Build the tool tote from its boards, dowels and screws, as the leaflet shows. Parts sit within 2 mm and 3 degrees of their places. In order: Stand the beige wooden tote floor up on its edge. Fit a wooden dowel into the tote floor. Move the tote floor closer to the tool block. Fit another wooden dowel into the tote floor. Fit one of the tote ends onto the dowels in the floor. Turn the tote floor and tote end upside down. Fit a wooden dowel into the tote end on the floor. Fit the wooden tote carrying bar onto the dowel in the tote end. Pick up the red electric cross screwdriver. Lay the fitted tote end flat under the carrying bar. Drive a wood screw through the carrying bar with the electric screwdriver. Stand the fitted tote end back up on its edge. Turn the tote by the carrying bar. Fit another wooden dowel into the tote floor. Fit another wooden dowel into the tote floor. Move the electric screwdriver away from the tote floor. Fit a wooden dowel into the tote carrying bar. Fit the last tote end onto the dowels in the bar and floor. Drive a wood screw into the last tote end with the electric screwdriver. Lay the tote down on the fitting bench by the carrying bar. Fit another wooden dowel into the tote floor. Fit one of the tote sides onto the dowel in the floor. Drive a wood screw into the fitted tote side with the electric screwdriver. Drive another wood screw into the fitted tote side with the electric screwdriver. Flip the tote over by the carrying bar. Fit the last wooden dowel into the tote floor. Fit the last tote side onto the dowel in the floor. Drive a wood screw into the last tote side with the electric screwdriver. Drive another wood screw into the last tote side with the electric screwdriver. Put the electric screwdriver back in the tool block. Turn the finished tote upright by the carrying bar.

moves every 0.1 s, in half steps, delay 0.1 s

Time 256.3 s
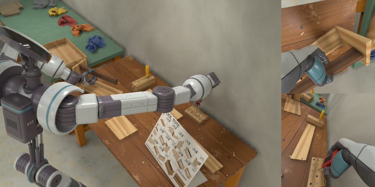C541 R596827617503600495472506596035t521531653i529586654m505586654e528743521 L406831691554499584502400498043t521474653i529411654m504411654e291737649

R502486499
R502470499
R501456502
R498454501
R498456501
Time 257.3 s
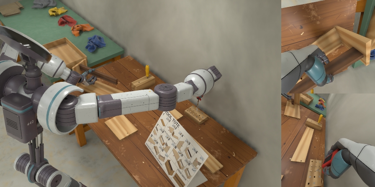C541 R596815617503600495472506596035t521531653i529586654m505586654e531736517 L406831691554499584502400498043t521474653i529411654m504411654e290737649

L500496500
hold
hold
hold
L499496498
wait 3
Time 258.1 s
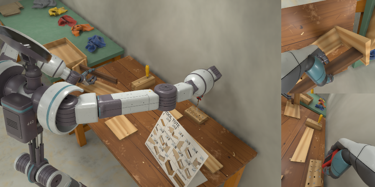C541 R596815617503600495472506596035t521531653i529586654m505586654e530736517 L406830691554500584502400498043t521474653i529411654m504411654e290737648

L499496498
hold
Lt501453483i501534489m502519493
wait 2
L499500498500500500500t500472493i500520495m500511497
Lt500497500i499502500m499501500
Lt500501500i499500500m499500500
Li499499500m500499500
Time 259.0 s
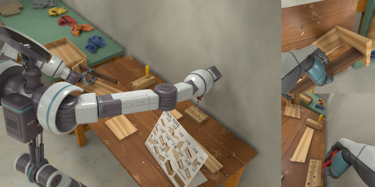C541 R596815617503600495472506596035t521531653i529586654m505586654e530736517 L405830691554500584501400499045t521475653i529410655m505410655e290737648

Lt500500499
Lt500501500i500500499m500500499
Lt500504499i500497499m500497499
Lt500509500i501492500m500492500
Lt500509500i501488500m501488500
Lt501508500i501489500m501489500
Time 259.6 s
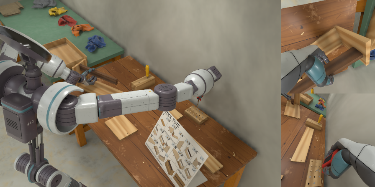C541 R596815617503600495472506596035t521531653i529586654m505586654e530736517 L406830691555500584502400498054t521480652i529405654m505405654e290737648

Lt501504501i500495500m501495500
Li500500501m501500500
Li500503500m500502500
hold
Lt500499500
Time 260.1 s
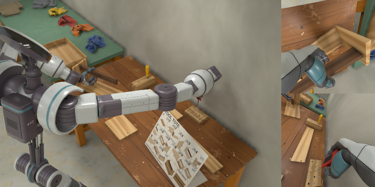C541 R596815617503600495472506596035t521531653i529586654m505586654e530736517 L405830691555500584502400498071t522487653i530396655m506396654e290737648

hold
hold
hold
hold
L499500503
hold
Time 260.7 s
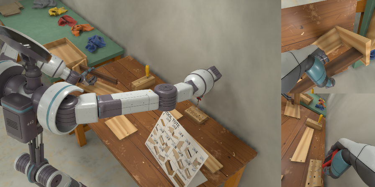C541 R596815617503600495472506596035t521531653i529586654m505586654e530736517 L405830690554500584502400498069t522487653i530398654m506397654e290737648

hold
hold
R500480500 L491502482t500498500i500503500m500503500
R498460497 L480504465t500494500i500507500m500506500e472518489
R483438487 L468504449501500502500t500491500i500510500m500509500e455530481
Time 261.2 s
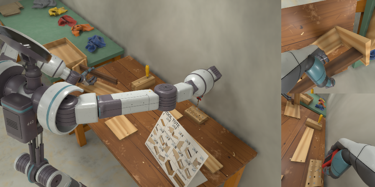C541 R596814617503600495472506596035t521531653i529586654m505586654e531736517 L405831690555500584502400498068t522487653i530398654m506397654e289737648

R461430473501498502500 L459502439t500490500i500505500m500510500
R444426457 L449500423t500496500i500505500m500505500
R432430449502496503500 L443500415499500498500t500497499i500503500m500504500
R428434446504496502500e513460387 L446502430489498498500t500497499m500501500
R426434447504496502500e507462396 L454494458478494495500t501483497i500511498m500506499
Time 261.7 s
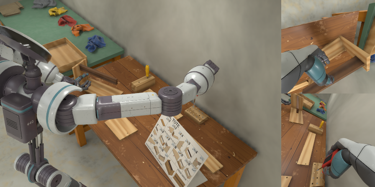C541 R586798610503600495471505596035t521531653i529586654m505586654e535726496 L394831673555501584503400499049t522477653i530408654m506408654e277742643

R426432447502496503500 L463466490474492486500t499499500i500501500m500501500
R424434449500496504500 L465442508473492477500t500492499i500506499m500503499
R426432447502496503500 L466426517475492471500t499508501i500495501m500498500
R426430447502496503500 L467420519475492468500m500498501e412454447
R426432447502496503500 L467420519475492468500e417458444
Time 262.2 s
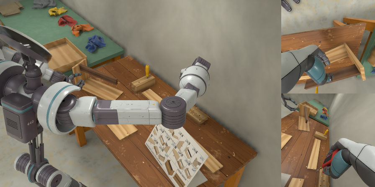C541 R566780595502600498467502594035t521531653i529586654m505586654e535719467 L383820670550512586486403521038t522470652i530413654m506411654e255733632

R427434449502496503500t504546481i501467489 L468422520475494468500e418466438
R434438452500496504500 L468422520476494470500e424472437
R441444459500496504500 L467424523478492469500e432476439
R455458470 L466436522477492467500
R470472479499498503500i497469489 L468452520477492467500
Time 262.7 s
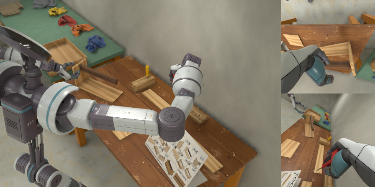C541 R550766584501600500465500594035t520530653i532585655m506587654e532718453 L375803674548517586462416538045t521475653i530410654m506409655e239727619

R486484490 L471476521477494467500
L473498522478494469500
L474528519478494469500
L475544516479494471500
L480540510486498478500
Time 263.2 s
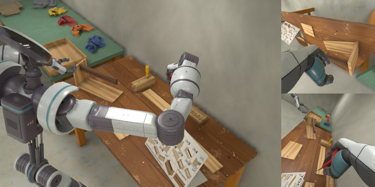C541 R546763581500600500464500593035t520531653i529586655m505587654e531719450 L367800679547522585436442551045t521475653i530410654m506409655e229728608

L489526505493500485500
L497518502496500493500
Rt507546481i500468488 L497518502497498495500
L498514504497498495500
L494518502496500493500
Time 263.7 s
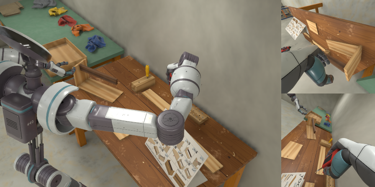C541 R546763581500600500464500593035t520531653i529586655m505587654e531719450 L365806681548523585430451553045t521475653i530410654m506409655e229729607

L495514503496500493500
L494516502497500495500
L497516502497498495500
L497516502497498495500
L495518503497500495500
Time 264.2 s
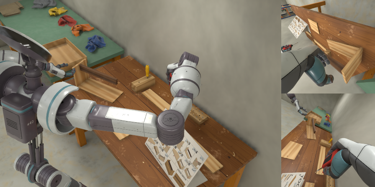C541 R546763581500600500464500593035t520530653i529586655m505586654e531719450 L364810681549524584428457554045t521475653i530410654m506409655e228732607

L495514503497500495500
L495514503496500493500
L497514502496498493500
L497516502497498495500
L497516502497498495500
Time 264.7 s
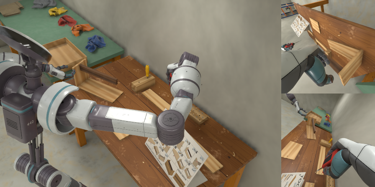C541 R546763581500600500464500593035t520530653i529586655m505586654e531719450 L364815682549524583425463555045t521475653i530410654m506409655e228735606

L495514503498500494500
L495514503498500494500
L495514503497500495500
L495514503497498495500
L495512503497498495500
